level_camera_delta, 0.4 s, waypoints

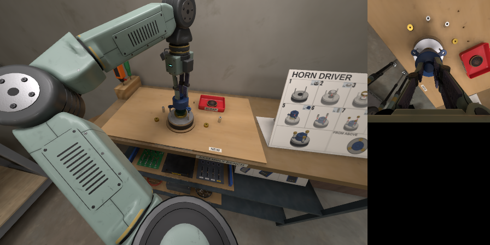R -14 264 431, 0 100 0, 66 0 75, 22. Base. Camera 437, 0 70 71, 100 0 0

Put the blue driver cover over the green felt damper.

R499504499500501500490 B500500500
